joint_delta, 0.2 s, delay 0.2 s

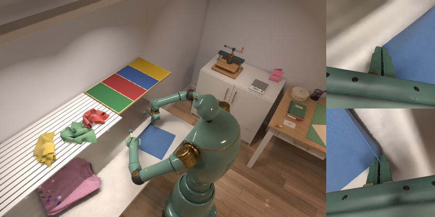R joints 81 23 -92 71 105 -85 3, 561 -125 830, 3 9 -100, 94 -33 0, 2. L joints 54 41 -66 94 74 -54 11, 554 136 829, 40 -47 -79, -76 -65 0, 2. Torso joints 321. Base. Camera -171 963 2302, 36 -61 -70, -82 -57 8

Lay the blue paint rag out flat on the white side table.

R500500500500500500500498 L500500500500500500500501 B522500501
